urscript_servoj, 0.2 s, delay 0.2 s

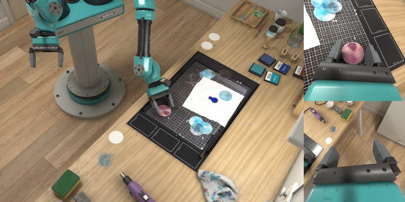R joints 0 18 121 65 -41 121, 564 -362 272, 71 -42 -57, -51 -86 0, 93. L joints -14 71 72 38 -26 131, 851 20 29, 86 -12 -50, -14 -99 0, 62. Camera 1461 -536 1175, -47 37 -80, 56 82 5
servoj([-0.0030, 0.3149, 2.1074, 1.1374, -0.7091, 2.1065]) # right
rq_move(3) # right
servoj([-0.2464, 1.2411, 1.2555, 0.6577, -0.4541, 2.2945]) # left
rq_move(85) # left

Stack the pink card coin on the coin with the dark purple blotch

servoj([-0.2495, 1.2134, 1.2514, 0.7160, -0.4320, 2.2370]) # left
rq_move(93) # left
